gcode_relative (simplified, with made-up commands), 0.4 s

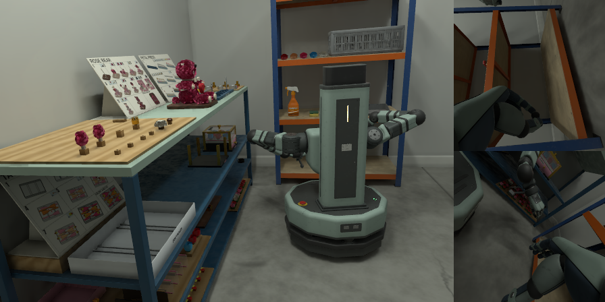R 386 -216 365, 0 0 -100, 51 86 0, 81, tips 12 -11 103, 18 89 104, 4 89 105, -11 90 102. L 509 83 296, 71 18 -68, -51 80 -31, 4, tips 13 -28 104, 13 -51 105, 6 -37 56, -8 -35 49. Base. Camera -1657 533 1026, 96 2 -28, 0 -100 -7

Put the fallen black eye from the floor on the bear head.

T1 G91 G1 X0.0 Y0.0 Z0.0 A0.0 B0.0 C0.0 S80.4
T2 G91 G1 X-6.7 Y-27.4 Z50.1 A-4.0 B-3.1 C-2.9 S0.0
